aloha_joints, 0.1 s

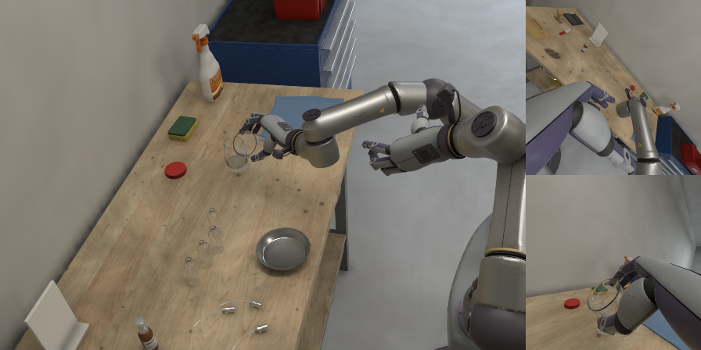R joints -38 54 58 84 -58 -59, 707 58 176, 71 8 -70, 60 -58 55, 64, tips 16 12 137, 26 92 138, 6 93 138, -15 89 134. L joints -81 -30 116 -51 83 160, 275 160 418, 53 -78 -33, -60 -62 50, 106, tips 17 12 136, 28 -115 137, 6 -116 138, -18 -116 134. Camera -11 1026 1133, 44 -61 -67, -86 -49 -12
[-1.416, -0.520, 2.032, -0.889, 1.443, 2.787, 1.00, 0.017, 0.012, 0.136, 0.028, -0.115, 0.137, 0.006, -0.116, 0.138, -0.018, -0.116, 0.134, -0.666, 0.942, 1.015, 1.468, -1.020, -1.029, 0.60, 0.016, 0.012, 0.137, 0.026, 0.092, 0.138, 0.006, 0.093, 0.138, -0.015, 0.089, 0.134]

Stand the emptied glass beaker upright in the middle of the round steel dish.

[-1.416, -0.519, 2.032, -0.890, 1.444, 2.788, 1.00, 0.017, 0.012, 0.136, 0.028, -0.115, 0.137, 0.006, -0.116, 0.138, -0.018, -0.116, 0.134, -0.718, 0.900, 1.117, 1.496, -1.014, -0.839, 0.46, 0.016, 0.034, 0.134, 0.026, 0.080, 0.138, 0.005, 0.087, 0.137, -0.015, 0.086, 0.134]
